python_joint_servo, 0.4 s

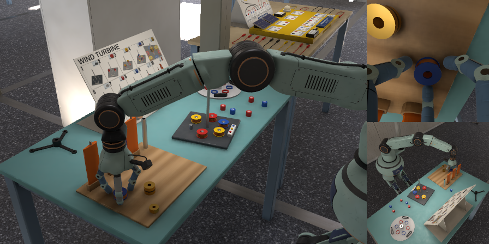R joints -32 61 45 -6 65 -35, 553 369 26, 0 0 -100, 35 94 0, 50, tips 0 -33 146, 28 17 147, -28 16 147. Torso joints 230. Base. Camera -2 970 713, 44 -75 -50, -86 -50 0
arm.servo_j([-0.564, 1.072, 0.787, -0.098, 1.141, -0.618])
arm.gripper.move(0.050)
arm.move_thumb(0.000, -0.033, 0.146)
arm.move_index(0.028, 0.017, 0.147)
arm.move_middle(-0.028, 0.016, 0.147)
torso.move(0.230)
base.move(0.000, 0.000, 0.000)

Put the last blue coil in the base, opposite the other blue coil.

arm.servo_j([-0.564, 1.076, 0.780, -0.097, 1.144, -0.619])
arm.gripper.move(0.043)
arm.move_thumb(0.000, -0.029, 0.146)
arm.move_index(0.023, 0.014, 0.147)
arm.move_middle(-0.024, 0.014, 0.147)
